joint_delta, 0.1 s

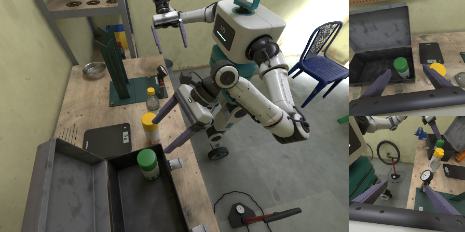R joints 64 39 -37 111 -70 89 -23, 384 -45 238, -12 74 -67, 99 9 -7, 128. L joints 43 72 -12 112 -118 88 32, 533 454 236, 69 12 -72, 16 -99 -1, 106. Torso joints 389. Camera 554 710 673, -14 -58 -80, -97 22 1

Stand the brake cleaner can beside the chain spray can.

R501500500499500500500500 L504509521535582510454500
